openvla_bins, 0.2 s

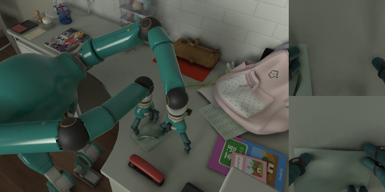R 3 126 996, 2 69 73, 70 -53 48, 80, tips 0 -49 146, 12 48 147, -12 48 147. L 123 179 939, 6 73 68, 63 50 -59, 112, tips 0 64 146, 12 -64 146, -12 -65 146. Camera 829, -1 -69 -73

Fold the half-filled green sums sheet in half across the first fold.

129 124 122 128 128 128 153 128 132 128 128 125 128 128 124 129 128 128 128 128 128 128 196 128 128 128 128 128 128 128 128 128
